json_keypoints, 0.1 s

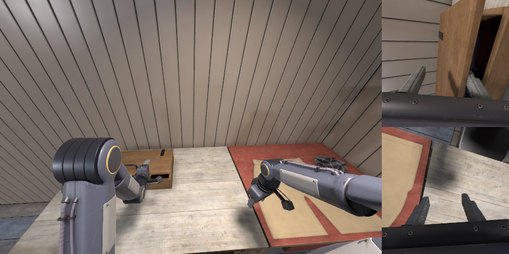R 321 -317 206, 0 0 -100, -34 94 0, 59. L 550 198 190, 90 0 -44, -44 0 -90, 73. Base. Camera 61 -7 795, 83 -6 -56, -8 -100 0
{"right": {"points": [320.3, -316.9, 326.3, 333.9, -353.9, 206.2, 307.1, -279.3, 206.3]}, "left": {"points": [441.8, 198.0, 242.7, 529.5, 198.1, 148.5, 570.1, 198.0, 232.2]}, "base": [0.0, 0.0, 0.000]}

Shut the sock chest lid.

{"right": {"points": [320.1, -317.0, 326.3, 333.8, -354.0, 206.2, 307.0, -279.3, 206.4]}, "left": {"points": [441.2, 197.9, 243.0, 529.0, 197.8, 149.0, 569.4, 197.8, 232.1]}, "base": [0.0, -0.1, 0.000]}
